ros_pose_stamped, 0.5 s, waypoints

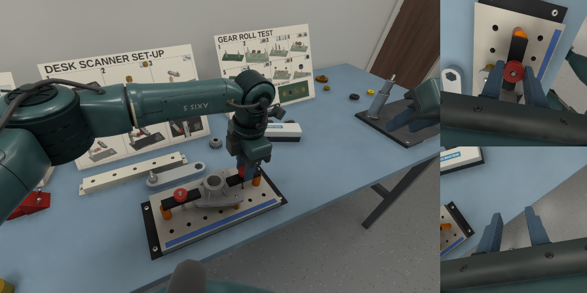R 400 -406 234, 49 -7 -87, -14 -99 0, 34. L 446 -112 93, 0 -1 -100, -96 -27 0, 28. Base. Camera 112 -10 483, 73 -9 -67, -12 -99 0
right_pose: {position: {x: 0.4001, y: -0.4056, z: 0.2344}, orientation: {x: 0.964, y: -0.068, z: 0.257, w: 0.018}}
right_gripper: {position: 0.0337}
left_pose: {position: {x: 0.4460, y: -0.1117, z: 0.0928}, orientation: {x: 0.798, y: -0.603, z: 0.004, w: 0.003}}
left_gripper: {position: 0.0285}
base: {forward: 0.0000, left: 0.0000, turn_left: 0.000}

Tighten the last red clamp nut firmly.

right_pose: {position: {x: 0.3997, y: -0.4055, z: 0.2346}, orientation: {x: 0.964, y: -0.068, z: 0.257, w: 0.018}}
left_pose: {position: {x: 0.4461, y: -0.1109, z: 0.0918}, orientation: {x: 0.381, y: -0.925, z: -0.002, w: 0.000}}
left_gripper: {position: 0.0004}
base: {forward: 0.0000, left: 0.0002, turn_left: 0.000}
